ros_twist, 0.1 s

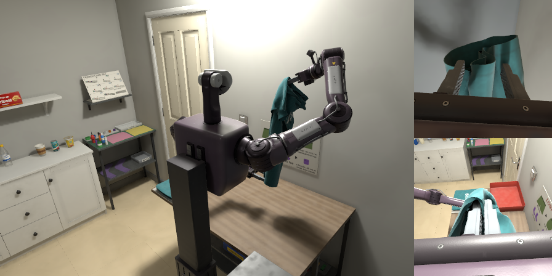R 540 -67 813, 0 91 -42, 100 0 0, 3. L 494 28 257, 9 -98 -18, 100 9 0, 53. Base. Camera -675 -740 1100, 63 67 -39, 71 -70 -7

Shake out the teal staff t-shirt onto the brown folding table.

right_twist: {linear: {x: 0.000, y: 0.000, z: 0.000}, angular: {x: 0.00, y: 0.00, z: 0.00}}
right_gripper: {position: 0.000}
left_twist: {linear: {x: 0.000, y: -0.010, z: 0.001}, angular: {x: 0.00, y: 0.00, z: 0.00}}
left_gripper: {position: 0.053}
cmd_vel: {linear: {x: 0.000, y: 0.000}, angular: {z: 0.00}}
